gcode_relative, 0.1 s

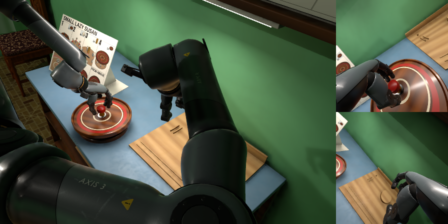R 478 -116 315, 0 0 -100, 94 34 0, 27, tips 17 17 108, 27 76 109, 6 44 75, -13 40 67. L 412 260 98, 0 -1 -100, -97 -24 0, 47, tips 17 -15 123, 26 -78 124, 6 -78 125, -13 -40 66. Base. Camera 126 -526 776, 47 59 -65, 80 -60 4

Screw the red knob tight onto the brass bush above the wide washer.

T1 G91 G1 X0.0 Y0.0 Z0.0 A0.0 B0.0 C0.0 S27.1
T2 G91 G1 X0.3 Y-0.1 Z0.5 A-0.2 B-0.1 C12.0 S46.5
